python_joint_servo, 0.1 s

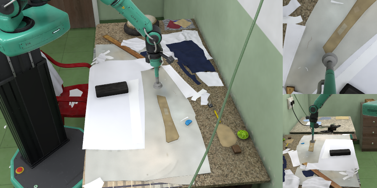R joints -41 68 8 62 -2 36 42, 519 376 79, 7 5 -100, 1 -100 -5, 40. Torso joints 855. Camera 1146 -455 944, -50 56 -66, 76 65 -2
arm.servo_j([-0.708, 1.193, 0.133, 1.083, -0.027, 0.624, 0.724])
arm.gripper.move(0.040)
torso.move(0.855)

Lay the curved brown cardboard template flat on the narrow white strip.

arm.servo_j([-0.688, 1.298, 0.107, 0.972, -0.030, 0.636, 0.704])
